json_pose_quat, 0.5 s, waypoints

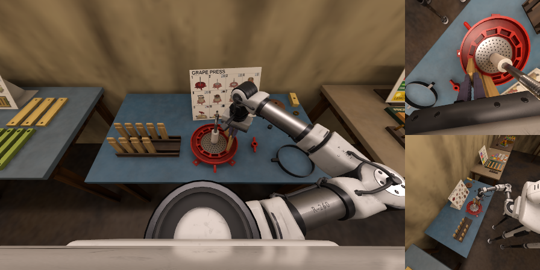R 617 -134 945, 0 0 -100, 50 87 0, 7. Base. Head 0 54. Camera 243 0 1465, 58 0 -81, 0 -100 0
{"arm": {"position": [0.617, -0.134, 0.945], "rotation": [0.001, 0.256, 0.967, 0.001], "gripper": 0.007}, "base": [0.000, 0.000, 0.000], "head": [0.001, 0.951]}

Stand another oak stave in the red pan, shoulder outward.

{"arm": {"position": [0.617, -0.133, 0.953], "rotation": [-0.006, 0.256, 0.967, 0.001], "gripper": 0.032}}
